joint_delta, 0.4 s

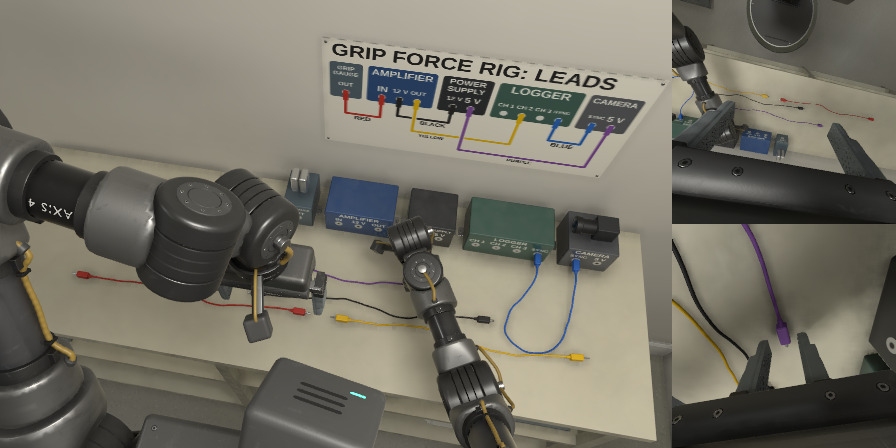R joints 34 -3 -29 66 0 -103 115, 580 -142 36, 0 -26 -97, 100 1 0, 32. L joints 145 18 -89 126 -67 52 -150, 304 89 547, 0 0 -100, 0 100 0, 110. Torso joints 844. Base. Camera 57 -42 1235, 47 9 -88, 18 -98 -1

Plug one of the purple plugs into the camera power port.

R500497496463506533504496 B500500500
